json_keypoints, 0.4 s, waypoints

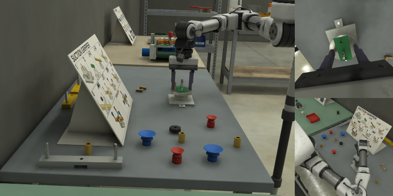R 586 -117 64, 0 0 -100, 100 -1 0, 57. Base. Camera 718 1227 452, 0 -95 -31, -100 -1 3
{"arm": {"points": [586.4, -117.5, 184.2, 547.6, -117.1, 64.3, 625.1, -117.7, 64.2]}, "base": [0.0, 0.0, 0.000]}

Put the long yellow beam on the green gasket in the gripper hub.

{"arm": {"points": [616.0, -87.3, 214.2, 577.1, -86.3, 94.3, 654.6, -87.6, 94.2]}, "base": [-0.5, 0.0, 0.000]}
